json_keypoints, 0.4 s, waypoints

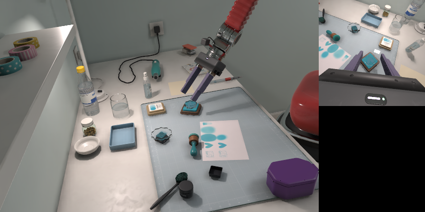R 512 292 78, 34 60 -72, 87 -49 0, 68. Camera -9 1098 598, 56 -66 -50, -80 -59 -12
{"arm": {"points": [471.4, 219.3, 164.7, 473.3, 313.4, 78.0, 550.4, 270.0, 77.8]}}

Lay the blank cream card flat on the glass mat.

{"arm": {"points": [485.8, 212.4, 193.6, 485.9, 318.5, 101.5, 590.4, 216.0, 99.7]}}
